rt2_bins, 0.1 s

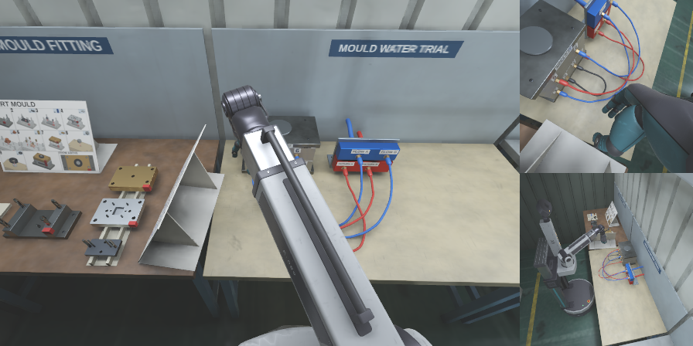R 574 234 277, 22 51 -83, -9 -84 -54, 40, tips 15 20 122, 21 75 123, 4 75 123, -12 76 120, -27 76 107. Base. Camera 32 174 822, 66 1 -75, 2 -100 0

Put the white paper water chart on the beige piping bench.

0 123 149 133 127 130 136 144 128 128 128 128 128 128 128 128 128 128 128 128 128 128 128 128 128 128
